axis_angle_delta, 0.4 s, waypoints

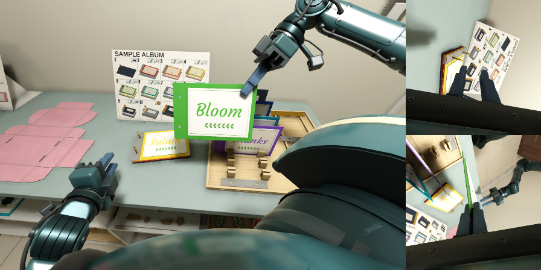R 330 -348 287, 7 68 -73, -68 57 46, 3. L 471 -1 115, 84 -47 -28, 25 -13 96, 26. Base. Head -36 44. Camera 95 -48 487, 58 -42 -69, -59 -81 0

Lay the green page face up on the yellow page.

right position: 11.5 3.4 -3.4; rotation: 0.64 0.77 0.02 25.3; gripper: 0.0
left position: 1.0 -3.7 3.1; rotation: -0.53 -0.81 -0.23 24.3
base: 0.0 0.0 0.0
